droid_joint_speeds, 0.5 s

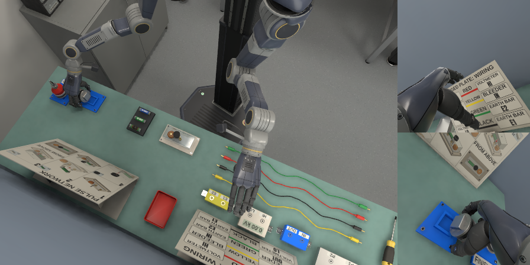R joints 44 29 -11 44 40 -54 -68, 514 -431 30, -1 -1 -100, 96 27 -2, 76, tips 15 1 124, 23 92 125, 6 92 125, -10 40 66, -22 39 60. L joints -42 15 76 115 5 -54 -21, 505 381 323, 46 19 -87, -80 -33 -50, 96, tips 15 12 123, 21 -106 124, 4 -106 125, -13 -107 122, -28 -104 102. Torso joints 760. Base. Camera 655 374 1181, -26 -22 -94, -60 80 -2

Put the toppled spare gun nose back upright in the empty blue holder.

[0.01, -0.01, 0.00, 0.00, 0.00, 0.00, -0.01, 0.44, 0.000, 0.026, 0.000, 0.000, -0.025, -0.001, -0.001, -0.025, 0.000, 0.000, 0.000, 0.000, 0.000, 0.000, 0.000, 0.00, 0.00, 0.00, 0.00, 0.00, 0.00, 0.00, 0.00, 0.000, 0.000, 0.000, 0.000, 0.000, 0.000, 0.000, 0.000, 0.000, 0.000, 0.000, 0.000, 0.000, 0.000, 0.000, 0.000, 0.000, 0.000, 0.000]
